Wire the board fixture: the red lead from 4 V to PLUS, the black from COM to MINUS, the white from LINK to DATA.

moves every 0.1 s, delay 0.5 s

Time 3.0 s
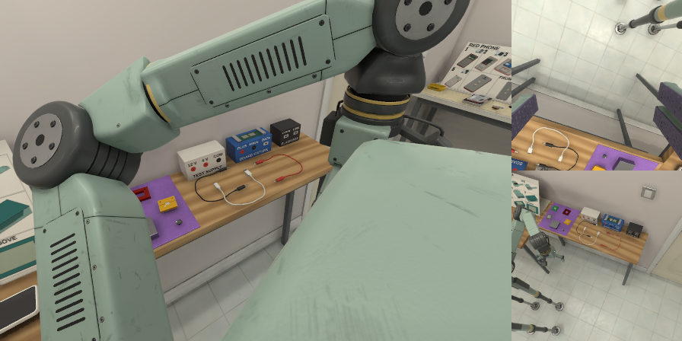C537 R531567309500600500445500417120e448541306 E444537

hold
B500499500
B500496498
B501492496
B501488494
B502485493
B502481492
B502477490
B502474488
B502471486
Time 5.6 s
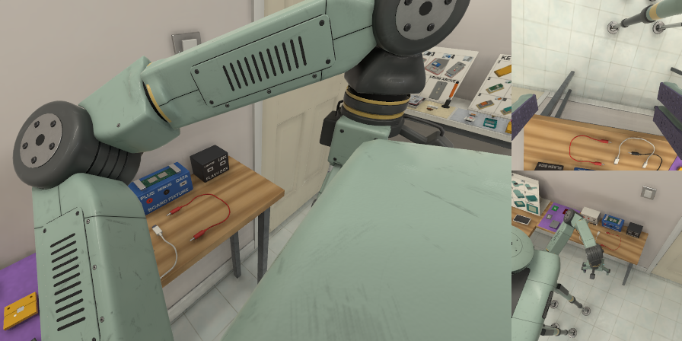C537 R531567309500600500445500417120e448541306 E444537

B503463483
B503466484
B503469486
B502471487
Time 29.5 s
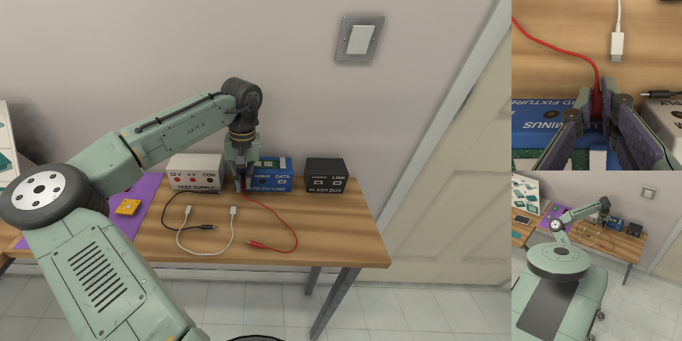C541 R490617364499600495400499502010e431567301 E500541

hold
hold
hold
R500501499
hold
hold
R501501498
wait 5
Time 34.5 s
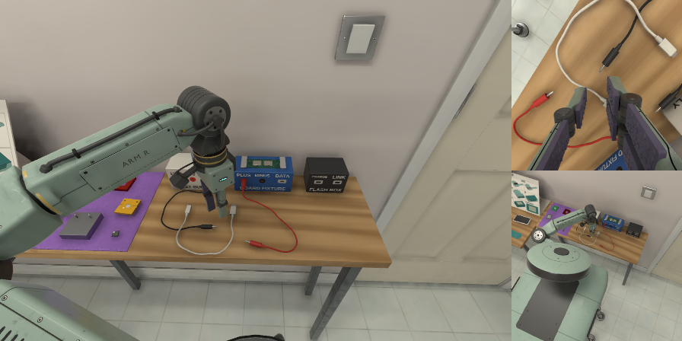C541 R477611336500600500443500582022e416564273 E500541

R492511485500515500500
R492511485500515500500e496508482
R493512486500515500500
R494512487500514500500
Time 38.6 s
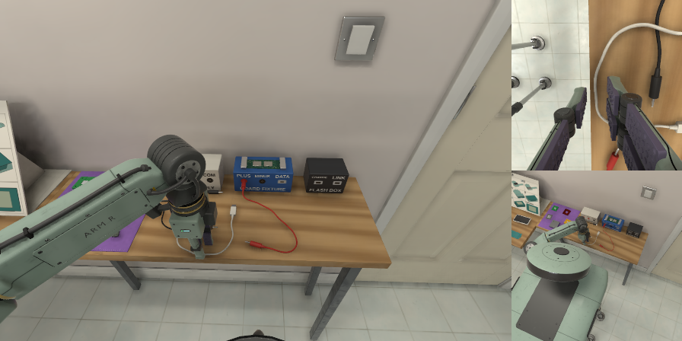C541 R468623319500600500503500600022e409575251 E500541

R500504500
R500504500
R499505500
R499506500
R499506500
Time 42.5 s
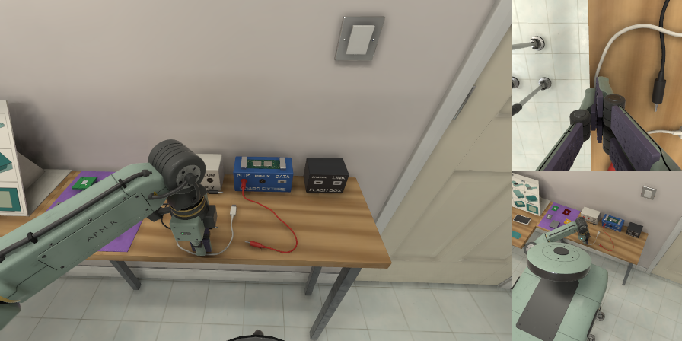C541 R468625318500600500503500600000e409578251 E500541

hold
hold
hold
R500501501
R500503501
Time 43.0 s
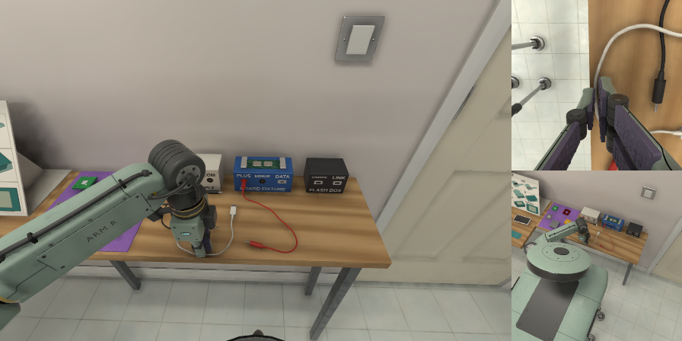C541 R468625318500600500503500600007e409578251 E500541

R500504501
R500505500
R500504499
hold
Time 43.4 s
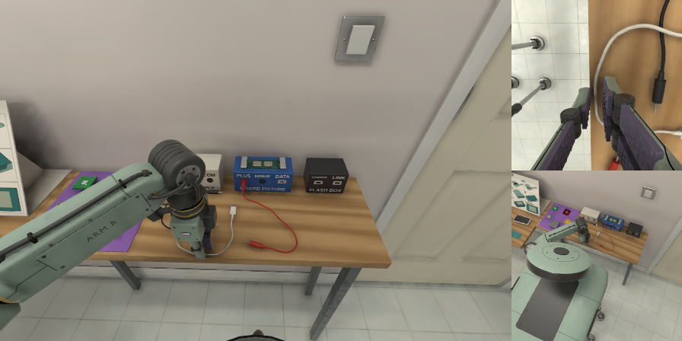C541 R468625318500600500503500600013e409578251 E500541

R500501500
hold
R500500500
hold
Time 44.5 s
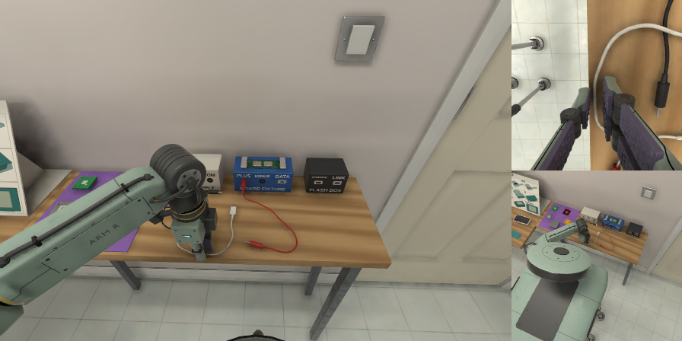C541 R468628319500600500503500600013e409579251 E500541

hold
hold
R500502500500500500487
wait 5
R500502500
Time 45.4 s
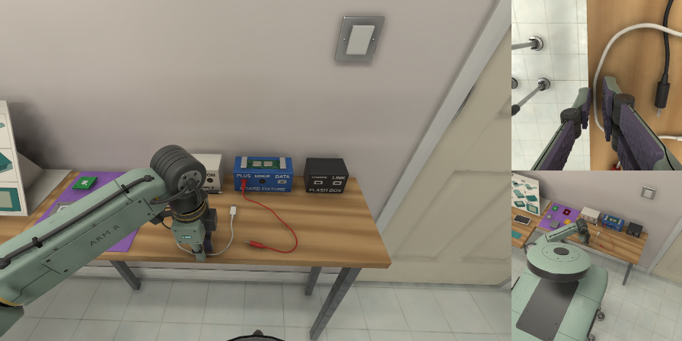C541 R468628319500600501503499600011e409579251 E500541

hold
hold
hold
hold
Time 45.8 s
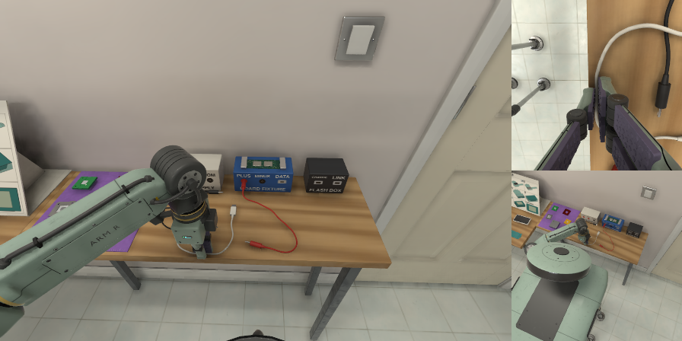C541 R468628319500600500503500600003e409579251 E500541

hold
hold
hold
hold
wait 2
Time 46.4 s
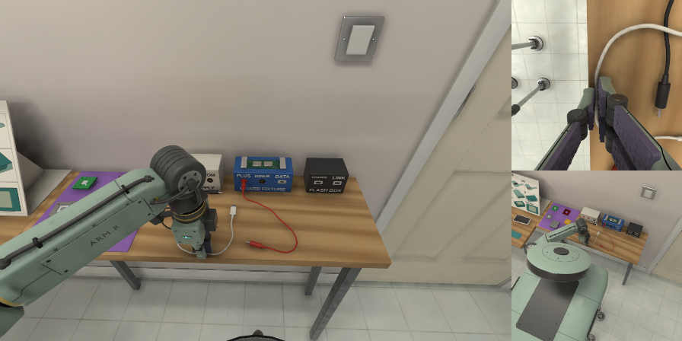C541 R468628319500600500503500600002e409579251 E500541

hold
R500498500
R500493500
R500488501
R500484502
R500481505e501487505
R500480506e503477504
R500479506e504469501
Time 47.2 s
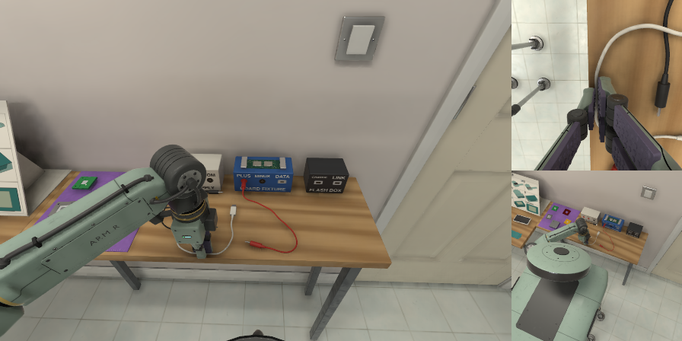C541 R468627319500600500503500600002e409579251 E500541

R500477506
R501477508
R501480510e504487509
R501481512
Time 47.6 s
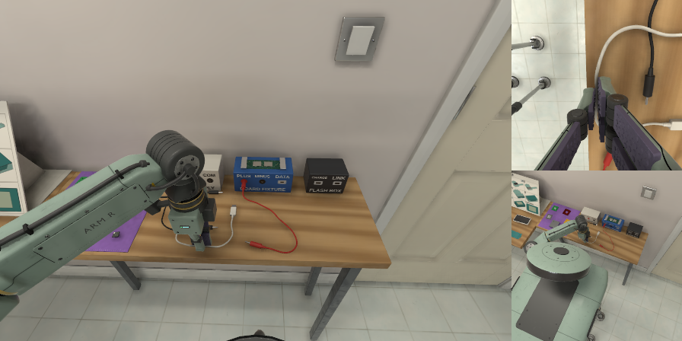C541 R468620320500600500503500600002e409576252 E500541

R500480513
R500480513
R500482513
R501482514
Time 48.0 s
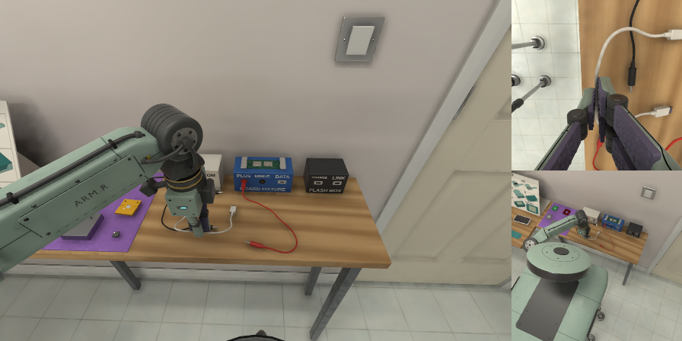C541 R468611323500600500503500600002e411566254 E500541

R502483515e507487514
R502483516
R501483517
R501483516
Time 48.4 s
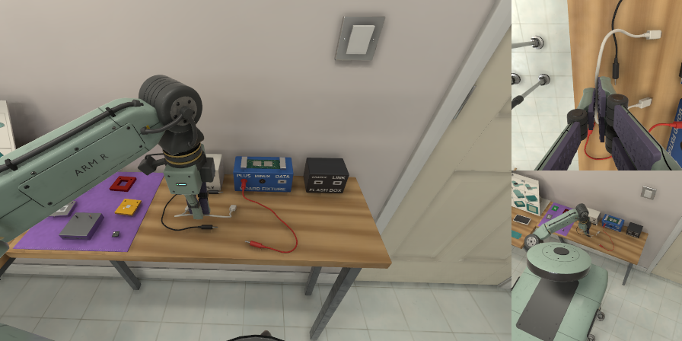C541 R468602329500600500503500600002e413561259 E500541

R501483515
R501482513e508488511
R501481511
R501480509
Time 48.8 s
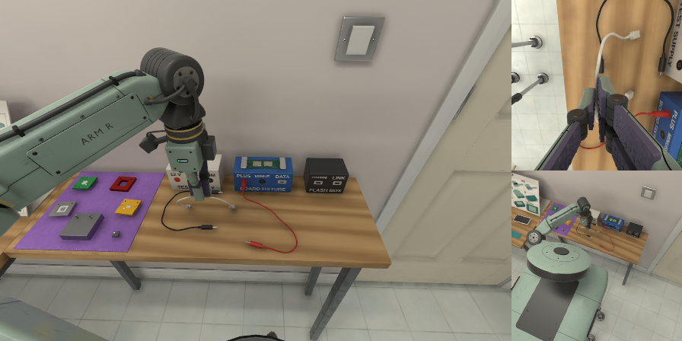C541 R469594335500600500503500600002e415556265 E500541

R502481507
R503479506
R504479505e509487506
R504479504
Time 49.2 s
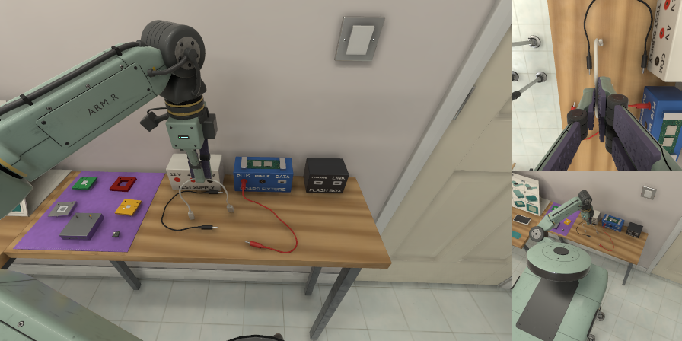C541 R469587341500600500503500600002e418552270 E500541

R504481502
R503485501
R502490501
hold
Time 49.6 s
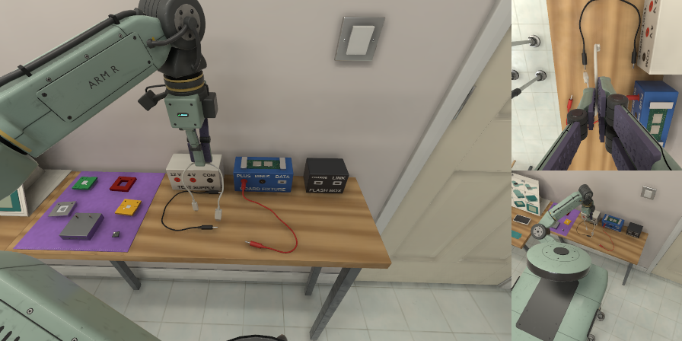C541 R470578344500600500503500600002e421548274 E500541

R501499500
hold
R500500500
hold
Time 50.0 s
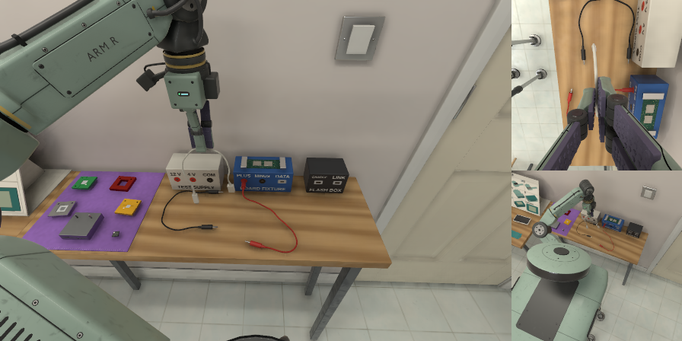C541 R472570345500600500503500600002e424544276 E500541

hold
hold
hold
hold
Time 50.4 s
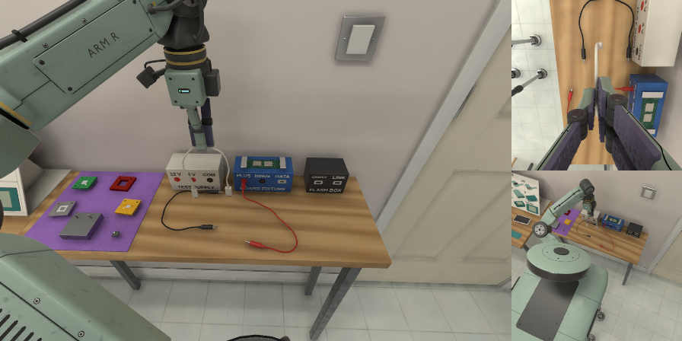C541 R472570345500600500503500600002e425543276 E500541

hold
hold
hold
hold
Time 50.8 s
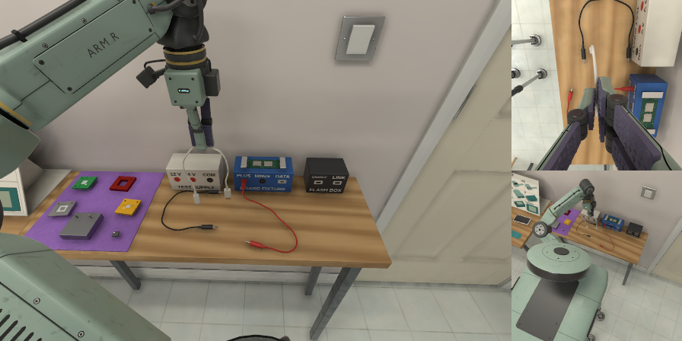C541 R472570345500600500503500600002e425543276 E500541

hold
hold
hold
hold
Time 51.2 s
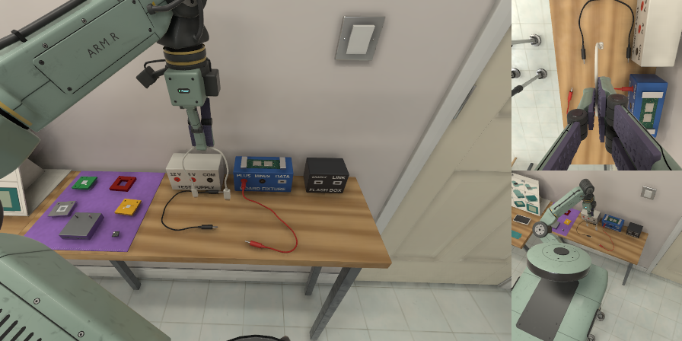C541 R472570345500600500503500600002e425543276 E500541

hold
hold
hold
hold
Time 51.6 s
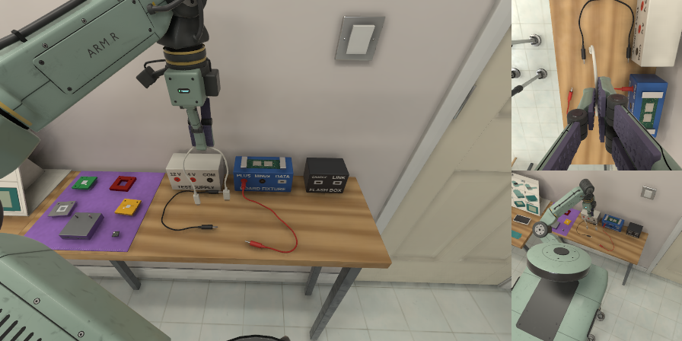C541 R472570345500600500503500600002e425543276 E500541

hold
hold
hold
hold
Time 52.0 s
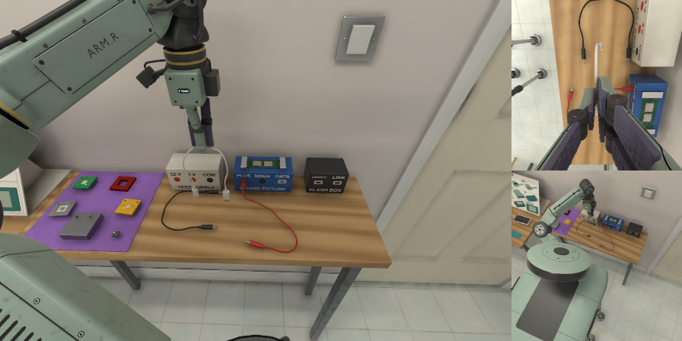C541 R472570345500600500503500600002e425543276 E500541

hold
hold
hold
hold
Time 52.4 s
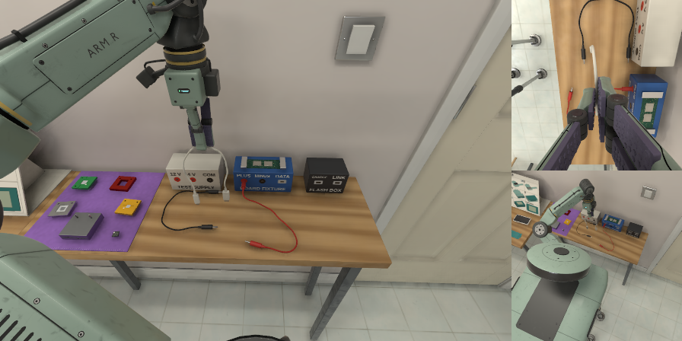C541 R472570345500600500503500600002e425543276 E500541

hold
hold
hold
hold
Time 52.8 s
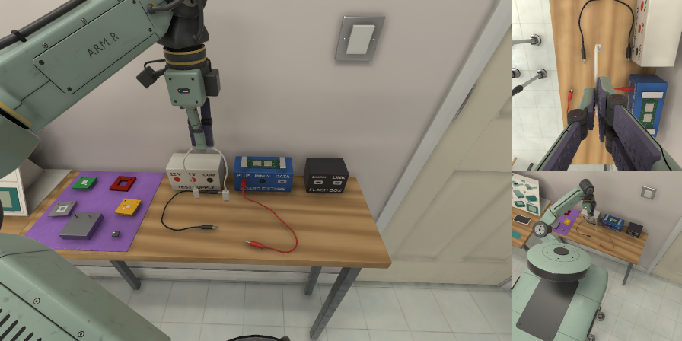C541 R472570345500600500503500600002e425543276 E500541

hold
hold
hold
hold
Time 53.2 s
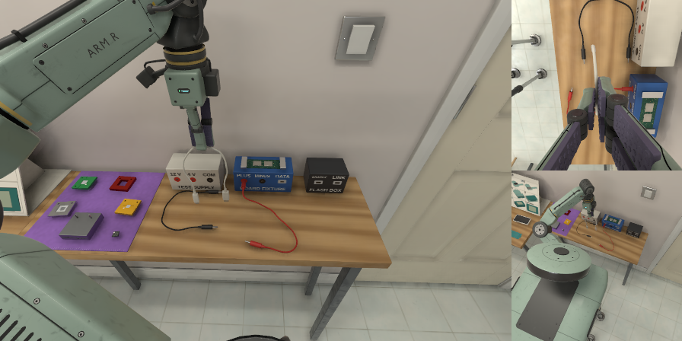C541 R472570345500600500503500600002e425543276 E500541

hold
hold
hold
hold
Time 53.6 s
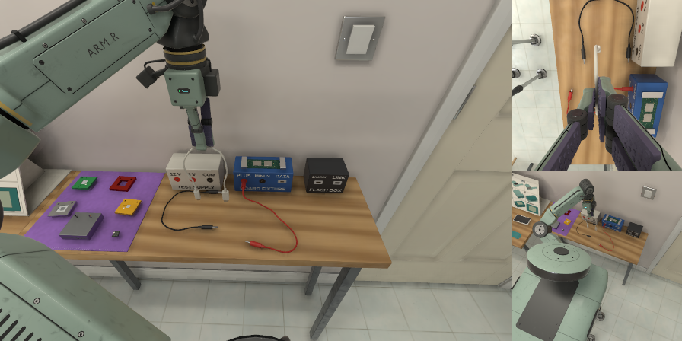C541 R472570345500600500503500600002e425543276 E500541

hold
hold
hold
hold
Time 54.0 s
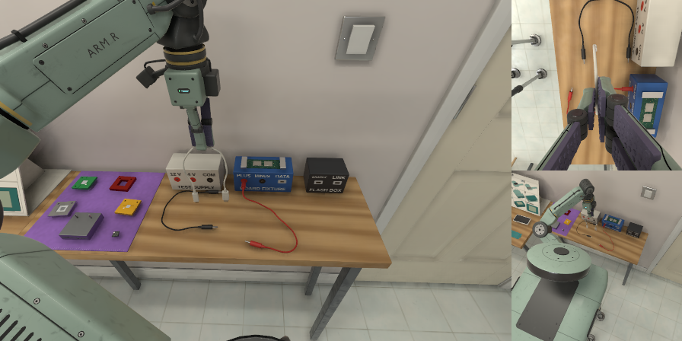C541 R472570345500600500503500600002e425543276 E500541

hold
hold
hold
hold
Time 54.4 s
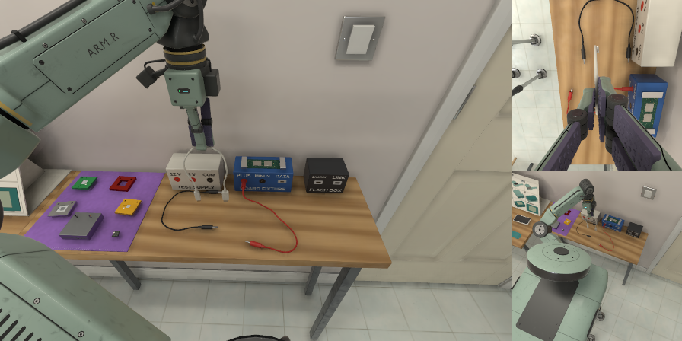C541 R472570345500600500503500600002e425543276 E500541

hold
hold
hold
hold
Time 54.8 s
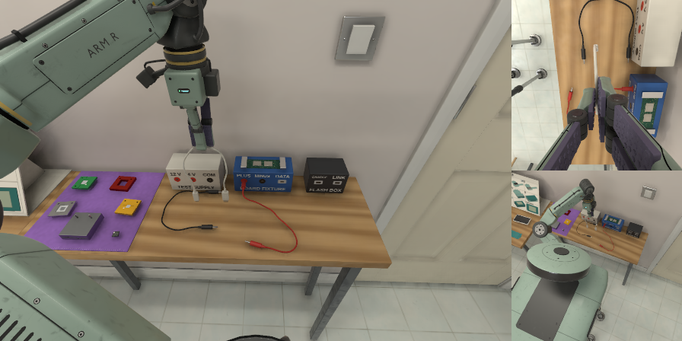C541 R472570345500600500503500600002e425543276 E500541

hold
hold
hold
hold
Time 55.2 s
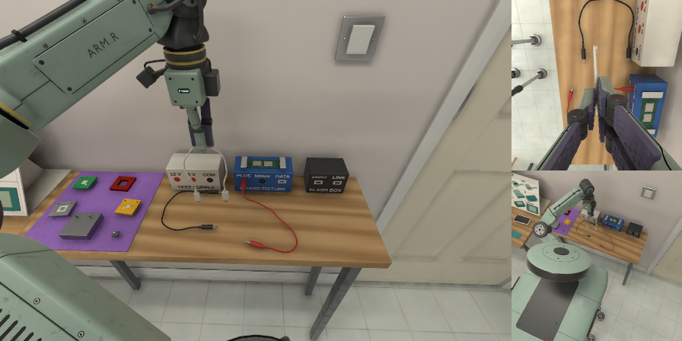C541 R472570345500600500503500600002e425543276 E500541

hold
hold
hold
hold
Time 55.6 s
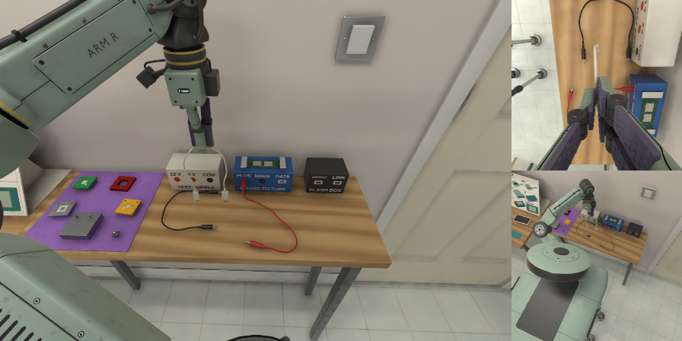C541 R472570345500600500503500600002e425543276 E500541

hold
hold
hold
hold
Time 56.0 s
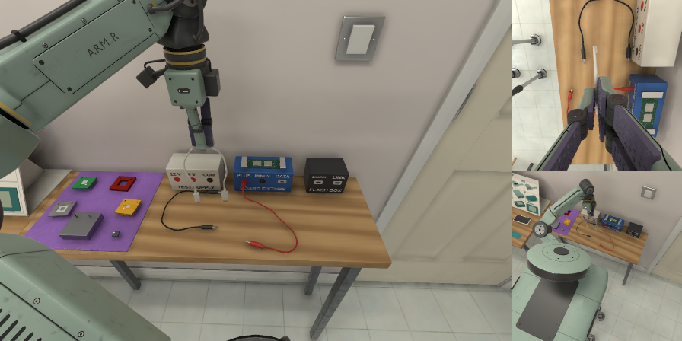C541 R472570345500600500503500600002e425543276 E500541

hold
hold
hold
hold
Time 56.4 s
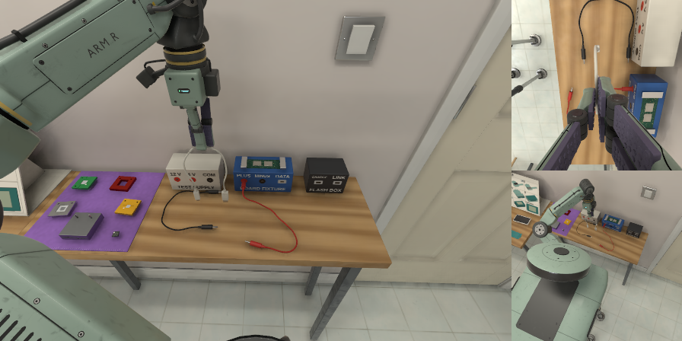C541 R472570345500600500503500600002e425543276 E500541

hold
hold
hold
hold
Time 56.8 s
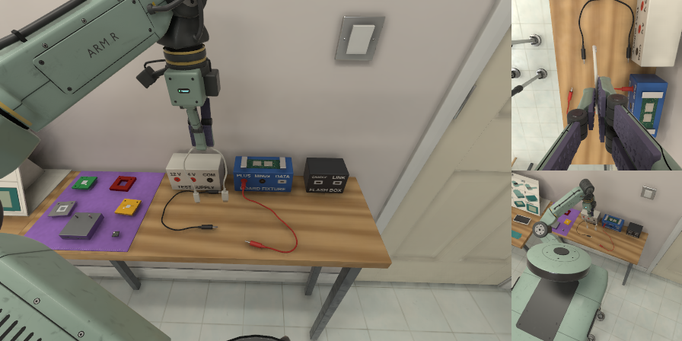C541 R472570345500600500503500600002e425543276 E500541

hold
hold
hold
hold
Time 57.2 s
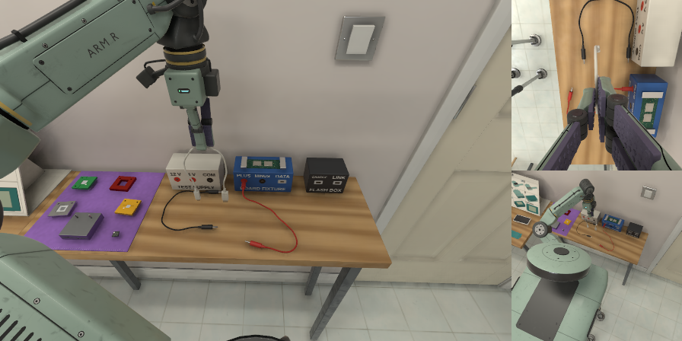C541 R472570345500600500503500600002e425543276 E500541

hold
hold
hold
hold
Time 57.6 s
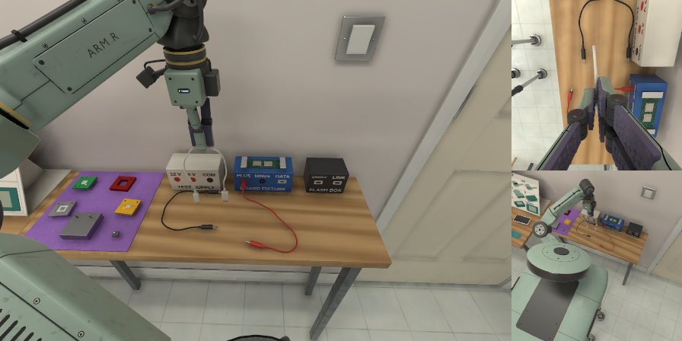C541 R472570345500600500503500600002e425543276 E500541

hold
hold
hold
hold
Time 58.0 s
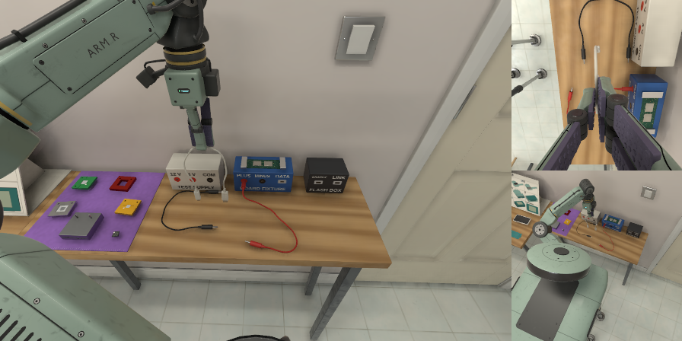C541 R472570345500600500503500600002e425543276 E500541

hold
hold
hold
R504499499
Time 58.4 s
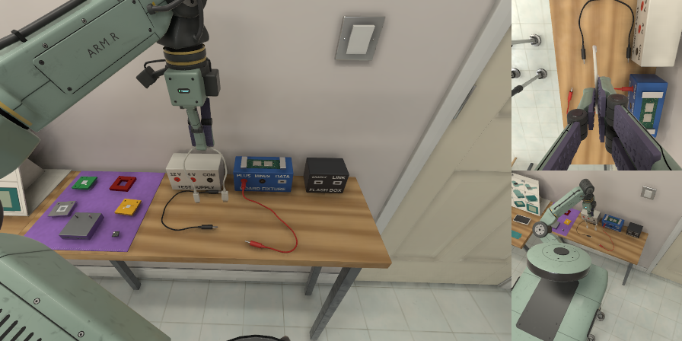C541 R472570345500600500503500600002e425543276 E500541

R509498499e503494502
R515498499
R520498499
R525498499
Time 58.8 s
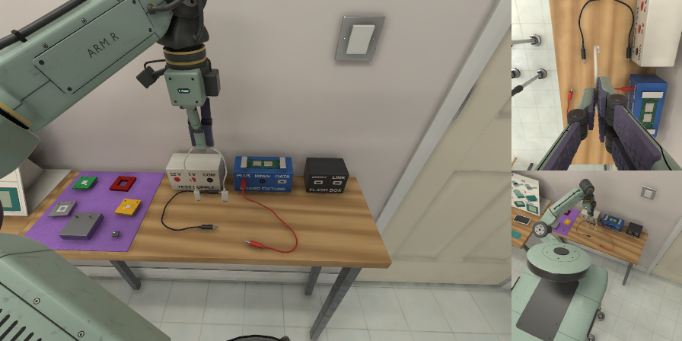C541 R472570345500600500503500600002e425543276 E500541

R527498498e510492509
R529499498
R529499499
R529499500e513492512
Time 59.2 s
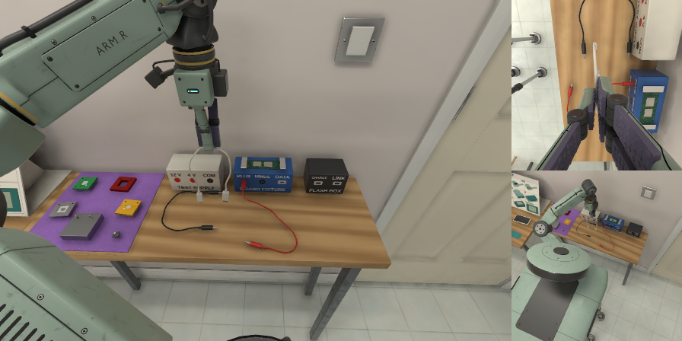C541 R476570345500600500503500600002e426542277 E500541

R528499501
R528500500e511500517
R528501498e510507521
R526502498
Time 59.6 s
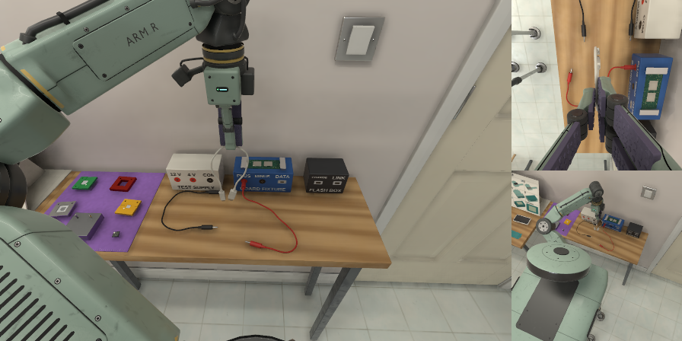C541 R488569344500600500503500600002e430539281 E500541

R526501499
R527500500
R530500501e517500520
R531501503e518506525
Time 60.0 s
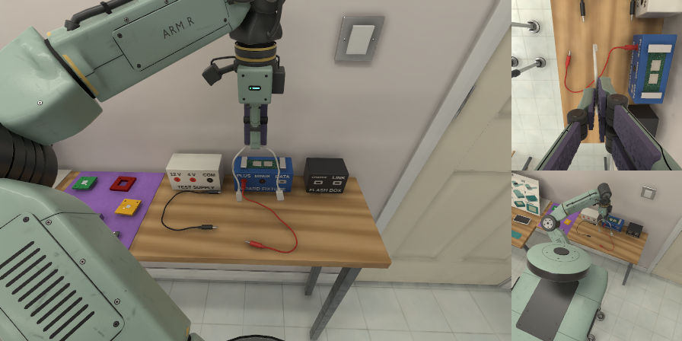C541 R500568344500600500503500600002e435537287 E500541

R532502504
R532502504
R533501504
R532502507
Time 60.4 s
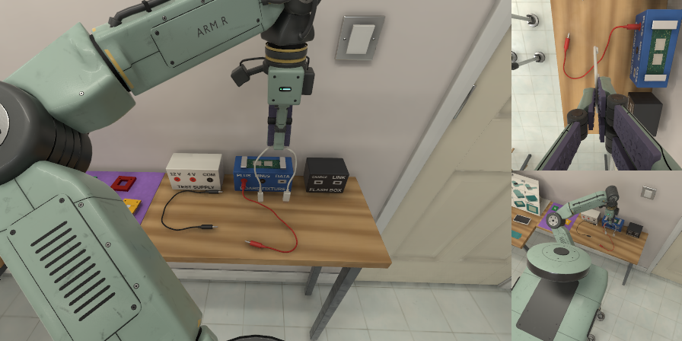C541 R512569344500600500503500600002e441537294 E500541

R531503509
R528503509e524509520
R525502508
R524504509
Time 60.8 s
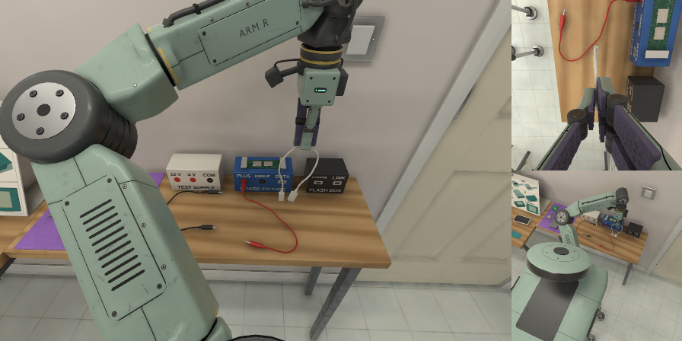C541 R526570345500600500503500600002e450538304 E500541

R522506509
R518509509
R514512510
R511516509
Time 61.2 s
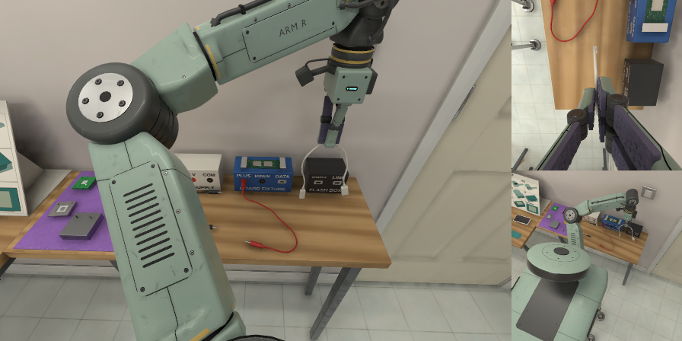C541 R539570349500600500503500600002e460538312 E500541

R508519508e504507506
R505518507
R502513504
R501507502
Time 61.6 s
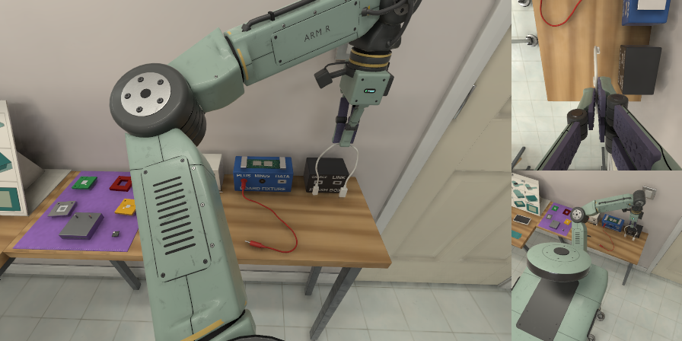C541 R547573353500600500503500600002e469540317 E500541

hold
hold
hold
hold
